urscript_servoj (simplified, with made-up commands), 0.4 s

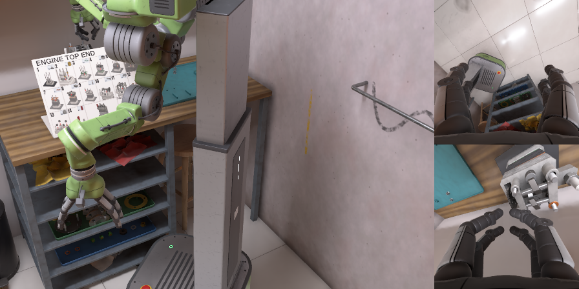R joints 15 35 44 36 27 -133 -4, 635 -439 1052, 5 -39 -92, 87 47 -15, 10, tips 18 -13 146, 18 13 147, -18 13 146, -18 -13 146. L joints 87 -64 96 74 130 135 -116, 96 469 924, 0 0 -100, 93 37 0, 126, tips 18 74 147, 18 -74 147, -18 -74 147, -18 74 147. Torso joints 736. Base. Camera -506 1272 1782, 26 -80 -54, -95 -32 2
right: servoj([0.2602, 0.6048, 0.7729, 0.6342, 0.4640, -2.3133, -0.0687])
right: rq_move(235)
right: set_thumb([0.018, -0.013, 0.146])
right: set_index([0.018, 0.013, 0.147])
right: set_middle([-0.018, 0.013, 0.146])
right: set_ring([-0.018, -0.013, 0.146])
left: servoj([1.5222, -1.1194, 1.6806, 1.2911, 2.2680, 2.3541, -2.0178])
left: rq_move(0)
left: set_thumb([0.018, 0.074, 0.147])
left: set_index([0.018, -0.074, 0.147])
left: set_middle([-0.018, -0.074, 0.147])
left: set_ring([-0.018, 0.074, 0.147])
set_torso([0.736])
set_base([0.000, 0.000, 0.0000])

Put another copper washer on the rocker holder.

right: servoj([0.3928, 0.4924, 0.8467, 0.6643, 0.4722, -2.4569, -0.2800])
right: set_thumb([0.018, -0.013, 0.147])
right: set_index([0.018, 0.014, 0.147])
left: servoj([1.5209, -1.1196, 1.6804, 1.2916, 2.2678, 2.3542, -2.0167])
set_base([0.000, 0.000, -0.0003])
